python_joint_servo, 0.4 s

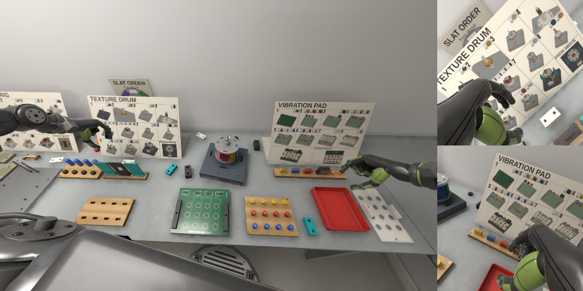R joints 10 57 7 106 83 -77 4, 437 -343 174, -10 36 -93, 96 28 0, 28, tips 15 17 124, 15 77 125, 6 43 74, -10 40 66, -21 39 59. L joints 29 109 -53 95 117 -30 -18, 376 579 175, 0 0 -100, -100 -2 0, 42, tips 15 -19 124, 23 -76 125, 7 -75 125, -10 -40 66, -22 -39 60. Torso joints 443. Base. Camera 97 18 610, 64 16 -75, 25 -97 0
right.servo_j([0.183, 1.001, 0.115, 1.845, 1.446, -1.351, 0.073])
right.gripper.move(0.028)
right.move_thumb(0.015, 0.017, 0.124)
right.move_index(0.015, 0.077, 0.125)
right.move_middle(0.006, 0.043, 0.074)
right.move_ring(-0.010, 0.040, 0.066)
right.move_little(-0.021, 0.039, 0.059)
left.servo_j([0.501, 1.899, -0.932, 1.665, 2.043, -0.525, -0.310])
left.gripper.move(0.042)
left.move_thumb(0.015, -0.019, 0.124)
left.move_index(0.023, -0.076, 0.125)
left.move_middle(0.007, -0.075, 0.125)
left.move_ring(-0.010, -0.040, 0.066)
left.move_little(-0.022, -0.039, 0.060)
torso.move(0.443)
base.move(0.000, 0.000, 0.000)

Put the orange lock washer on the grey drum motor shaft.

right.servo_j([0.180, 1.002, 0.118, 1.841, 1.449, -1.351, 0.067])
right.move_index(0.015, 0.076, 0.125)
left.servo_j([0.498, 1.903, -0.929, 1.671, 2.039, -0.523, -0.303])
base.move(0.003, 0.100, 0.060)
